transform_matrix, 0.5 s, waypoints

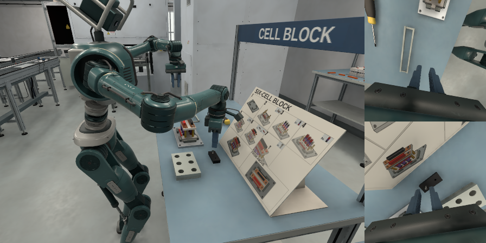R 466 -285 66, 0 0 -100, -44 -90 0, 22. L 375 160 202, 0 0 -100, -100 0 0, 20. Base. Camera 208 -950 484, 16 89 -42, 98 -18 -1
right matrix: 0.898 -0.441 0.004 0.466 -0.441 -0.898 0.002 -0.285 0.003 -0.004 -1.000 0.066; gripper: 0.022
left matrix: 0.001 -1.000 0.000 0.375 -1.000 -0.001 0.000 0.160 0.000 0.000 -1.000 0.202; gripper: 0.020
base: 0.000 0.000 0.000

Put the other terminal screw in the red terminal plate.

right matrix: 0.897 -0.441 0.005 0.465 -0.441 -0.897 0.003 -0.285 0.003 -0.004 -1.000 0.034
left matrix: 0.000 -1.000 -0.001 0.375 -1.000 0.000 -0.001 0.160 0.001 0.001 -1.000 0.201
